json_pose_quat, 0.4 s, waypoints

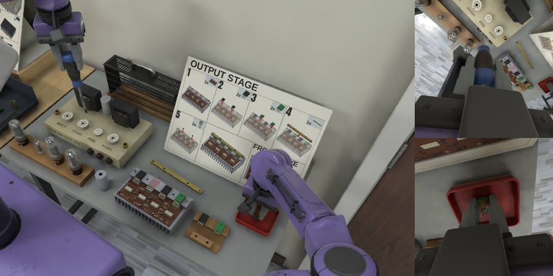R 518 -225 824, 0 0 -100, 6 -100 0, 19. L 426 287 1143, 0 -1 -100, 65 -76 0, 29. Base. Camera 10 -355 1709, 55 33 -76, 56 -83 4
{"right": {"position": [0.518, -0.225, 0.824], "rotation": [0.000, -0.999, -0.032, -0.001], "gripper": 0.019}, "left": {"position": [0.426, 0.287, 1.143], "rotation": [0.003, 0.938, 0.348, 0.000], "gripper": 0.029}, "base": [0.000, 0.000, 0.000]}

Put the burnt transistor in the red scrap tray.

{"right": {"position": [0.518, -0.225, 0.821], "rotation": [0.001, -0.999, -0.033, -0.002], "gripper": 0.033}, "left": {"position": [0.426, 0.288, 1.142], "rotation": [0.001, 0.937, 0.350, 0.001], "gripper": 0.000}, "base": [0.001, 0.000, 0.000]}
